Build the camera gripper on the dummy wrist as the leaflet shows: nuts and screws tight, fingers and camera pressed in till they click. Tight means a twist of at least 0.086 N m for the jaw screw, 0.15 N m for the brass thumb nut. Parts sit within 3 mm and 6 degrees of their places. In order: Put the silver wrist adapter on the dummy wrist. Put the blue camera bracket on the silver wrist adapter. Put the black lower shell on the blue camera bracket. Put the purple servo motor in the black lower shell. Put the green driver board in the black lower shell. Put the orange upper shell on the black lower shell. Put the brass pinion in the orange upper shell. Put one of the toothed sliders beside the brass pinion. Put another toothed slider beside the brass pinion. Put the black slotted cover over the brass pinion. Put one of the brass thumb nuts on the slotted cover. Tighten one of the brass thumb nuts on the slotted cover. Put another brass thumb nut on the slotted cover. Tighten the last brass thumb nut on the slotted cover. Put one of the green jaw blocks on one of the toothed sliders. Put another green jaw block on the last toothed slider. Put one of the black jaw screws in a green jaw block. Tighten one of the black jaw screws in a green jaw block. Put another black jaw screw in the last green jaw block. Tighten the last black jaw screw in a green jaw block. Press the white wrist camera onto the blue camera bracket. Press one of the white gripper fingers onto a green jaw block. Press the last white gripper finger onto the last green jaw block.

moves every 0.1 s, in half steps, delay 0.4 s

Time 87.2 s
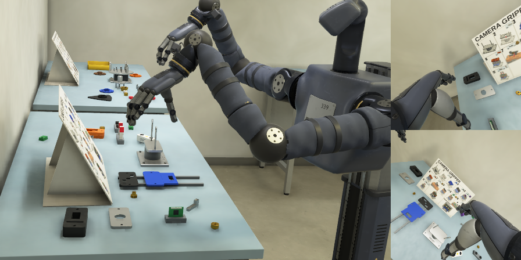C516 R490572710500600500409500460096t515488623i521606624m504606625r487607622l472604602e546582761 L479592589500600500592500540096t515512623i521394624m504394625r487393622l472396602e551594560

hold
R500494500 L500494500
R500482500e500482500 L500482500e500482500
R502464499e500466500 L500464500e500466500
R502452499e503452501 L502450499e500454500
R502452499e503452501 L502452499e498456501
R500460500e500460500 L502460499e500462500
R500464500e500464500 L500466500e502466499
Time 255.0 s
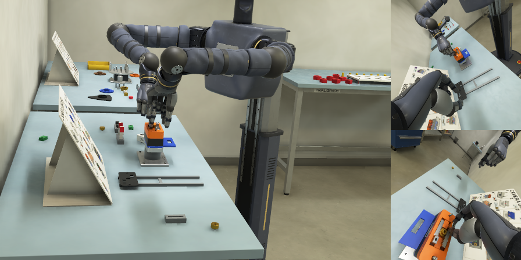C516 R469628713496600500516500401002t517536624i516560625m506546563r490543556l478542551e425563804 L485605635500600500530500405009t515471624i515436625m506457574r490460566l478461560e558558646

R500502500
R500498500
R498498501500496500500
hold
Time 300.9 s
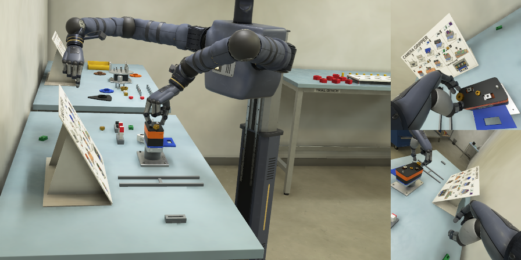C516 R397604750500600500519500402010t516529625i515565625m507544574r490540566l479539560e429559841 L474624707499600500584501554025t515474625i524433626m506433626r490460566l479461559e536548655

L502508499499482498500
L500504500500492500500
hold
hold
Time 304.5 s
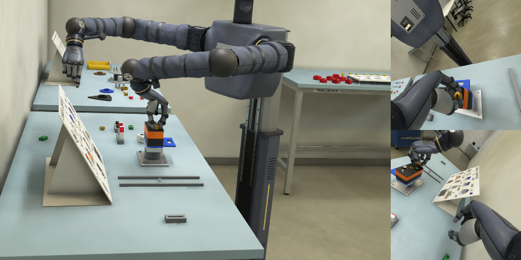C516 R397604750500600500519500402010t516529625i515565625m507544574r490540566l479539560e429559841 L474627707499600501422500437013t517467624i524439626m506439625r490457556l478459551e524563662

hold
hold
Lt498486495i498508497m500506497
Lt499494498i499504499m500503499
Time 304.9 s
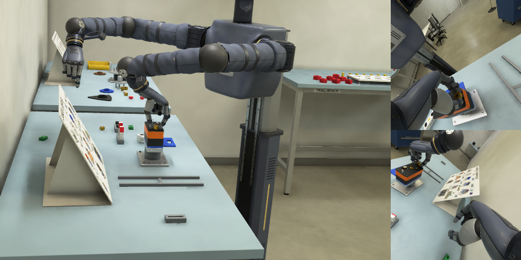C516 R397605750500600500519500402010t516529625i515565625m507544574r490540566l479539560e429558841 L474627707500600501405500468014t516467624i524439626m506439625r490457556l478459551e517561668

Lt500501500i500499500m500499500
L498498501t500502500i500498500m500498500
L498496501498494501500t500502500i500497500m500497500
L500496500498486501500t500503500i500496500m500496500
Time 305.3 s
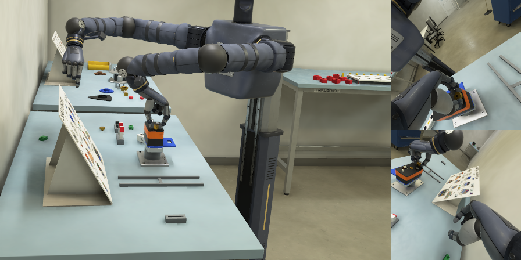C516 R397605750500600500519500402010t516529625i515565625m507544574r490540566l479539560e429558841 L474627707500600500405500470014t516468624i524440625m506438625r490457556l478459551e516561669

L502492499500468500500e515496485
L501490497500446500500e529494472
L501490497500418500500t500501500i500498500r500502504l500501503e548498455
Re501498502 L501492497500396500500t499501500i499499500e564498446
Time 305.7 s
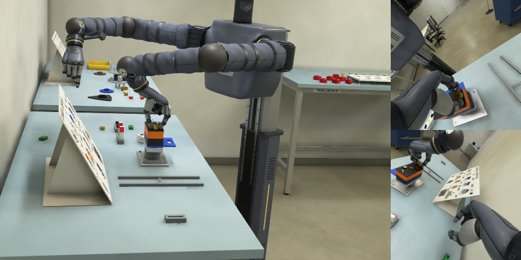C516 R397605750500600500519500402010t516529625i515565625m507544574r490540566l479539560e429558841 L474627707500600500405500467019t516470624i525436626m506436625r490457556l478459551e516561669

L503496497500388500500r500502507l501502506e581498439
L504500498501386502500r500500504l501501503e587492443
L502498499501386502500r500500504
L504500498503386501500r500500502l500500502e587474459
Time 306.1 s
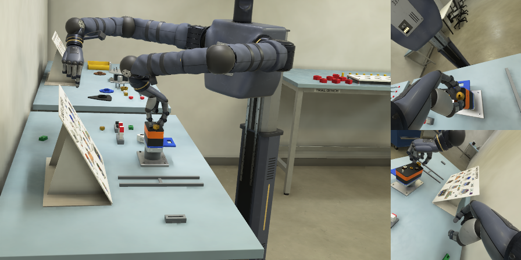C516 R396604750500600500518500402010t516529625i515565625m507544574r490540566l479539560e429558841 L474625707500600499431499428024t516472624i524433626m506433625r490458557l478459552e522561664

L502496499501394502500r500500502l500500503
L503500501501404502500r500500502l500500502e553442486
L502500504501418502500l501500502
L499498503501432502500r500501501
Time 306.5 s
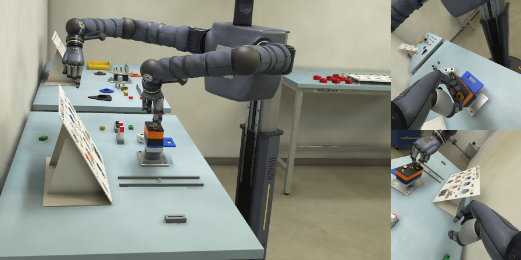C516 R397605750500600500519500402010t516529625i515565625m507544574r490540566l479539560e429560841 L474625706500600499508499400025t515473624i524433626m506433625r490459563l478461556e540559652

L501500502501444502500r500501501e492416527
L503500501500454500500e488430527
L505500502500456500500e498476510
L503500503500450500500e511532485
